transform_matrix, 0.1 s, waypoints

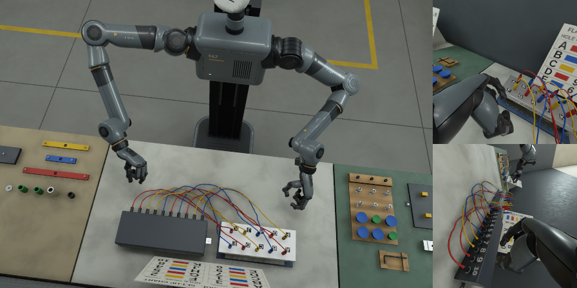R 576 -313 178, 72 -1 -69, 15 98 14, 11, tips 16 27 124, 25 65 125, 6 44 75, -13 40 67. L 574 292 160, 39 -59 -70, -73 -66 15, 13, tips 17 -26 107, 26 -67 109, 6 -44 75, -13 -40 67. Base. Camera 965 22 1394, -44 -3 -90, -12 99 3
right matrix: -0.675 0.152 0.722 0.576 0.207 0.978 -0.012 -0.313 -0.708 0.141 -0.692 0.178; gripper: 0.011; thumb: 0.016 0.027 0.124; index: 0.025 0.065 0.125; middle: 0.006 0.044 0.075; ring: -0.013 0.040 0.067
left matrix: 0.552 -0.735 0.395 0.574 -0.456 -0.662 -0.594 0.292 0.698 0.148 -0.701 0.160; gripper: 0.013; thumb: 0.017 -0.026 0.107; index: 0.026 -0.067 0.109; middle: 0.006 -0.044 0.075; ring: -0.013 -0.040 0.067
base: 0.000 0.000 0.000

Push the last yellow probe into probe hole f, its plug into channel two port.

done
